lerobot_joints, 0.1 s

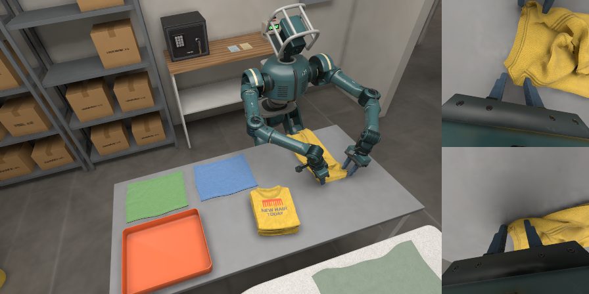R joints 81 19 -88 59 -83 73 -53, 584 -65 822, 0 31 -95, -100 -2 0, 36. L joints 78 22 -83 62 -87 75 -51, 582 87 823, 1 -31 -95, -100 -3 0, 36. Torso joints 325. Base. Camera 1247 -665 1818, -72 14 -68, 27 96 -9
{"right_j1.pos": 80.6, "right_j2.pos": 18.7, "right_j3.pos": -88.3, "right_j4.pos": 59.5, "right_j5.pos": -82.8, "right_j6.pos": 73.0, "right_j7.pos": -53.3, "right_grip.pos": 33, "left_j1.pos": 78.0, "left_j2.pos": 22.2, "left_j3.pos": -83.1, "left_j4.pos": 62.3, "left_j5.pos": -86.7, "left_j6.pos": 75.2, "left_j7.pos": -51.0, "left_grip.pos": 33, "t1.pos": 325.2, "forward.pos": 0.0, "left.pos": 0.0, "turn_left.pos": 0.0}

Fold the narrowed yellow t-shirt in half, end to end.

{"right_j1.pos": 80.5, "right_j2.pos": 18.5, "right_j3.pos": -88.4, "right_j4.pos": 59.1, "right_j5.pos": -82.8, "right_j6.pos": 72.8, "right_j7.pos": -53.4, "right_grip.pos": 33, "left_j1.pos": 77.8, "left_j2.pos": 22.1, "left_j3.pos": -83.2, "left_j4.pos": 62.2, "left_j5.pos": -86.8, "left_j6.pos": 74.9, "left_j7.pos": -51.0, "left_grip.pos": 33, "t1.pos": 325.2, "forward.pos": 0.0, "left.pos": 0.0, "turn_left.pos": 0.0}
